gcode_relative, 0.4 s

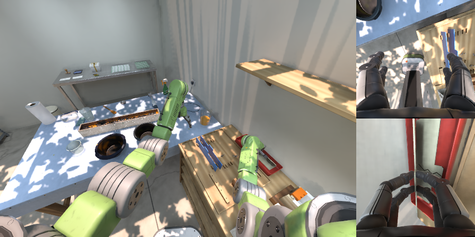R 561 -613 83, 25 -66 -71, -25 66 -71, 0, tips 19 -7 145, 18 6 146, -18 6 146, -18 -7 145. L 636 -38 293, 0 0 -100, 0 -100 0, 126, tips 18 74 147, 18 -74 147, -18 -74 147, -18 74 147. Base. Camera 118 -8 834, 73 -4 -69, -6 -100 0

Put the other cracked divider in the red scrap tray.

T1 G91 G1 X-0.4 Y0.5 Z-7.7
